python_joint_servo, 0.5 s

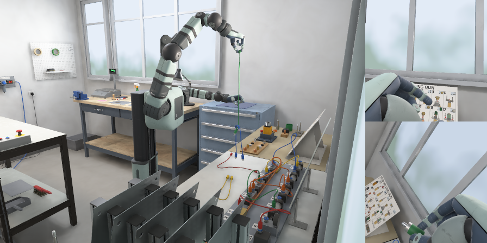R joints 161 8 70 49 71 -46 -42, 468 -21 661, 15 33 -93, 93 28 24, 1, tips 14 30 104, 13 50 105, 6 38 52, -8 36 47. L joints 88 113 84 123 -3 -12 -42, 447 380 316, 55 -72 -41, -81 -37 -45, 16, tips 13 -19 104, 13 -60 106, 5 -36 62, -8 -34 55. Torso joints 790. Base. Camera 624 -1388 632, -31 92 -25, 95 32 -1
right.servo_j([2.811, 0.138, 1.225, 0.852, 1.246, -0.809, -0.729])
right.gripper.move(0.001)
right.move_thumb(0.014, 0.030, 0.104)
right.move_index(0.013, 0.050, 0.105)
right.move_middle(0.006, 0.038, 0.052)
right.move_ring(-0.008, 0.036, 0.047)
left.servo_j([1.528, 1.980, 1.467, 2.138, -0.057, -0.208, -0.733])
left.gripper.move(0.016)
left.move_thumb(0.013, -0.019, 0.104)
left.move_index(0.013, -0.060, 0.106)
left.move_middle(0.005, -0.036, 0.062)
left.move_ring(-0.008, -0.034, 0.055)
torso.move(0.790)
base.move(0.000, 0.000, 0.000)

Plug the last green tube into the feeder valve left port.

right.servo_j([2.812, 0.137, 1.224, 0.851, 1.247, -0.811, -0.729])
right.gripper.move(0.000)
right.move_thumb(0.017, 0.056, 0.091)
right.move_index(0.018, 0.025, 0.092)
left.move_thumb(0.013, -0.019, 0.105)
left.move_index(0.013, -0.060, 0.105)
left.move_middle(0.005, -0.036, 0.061)
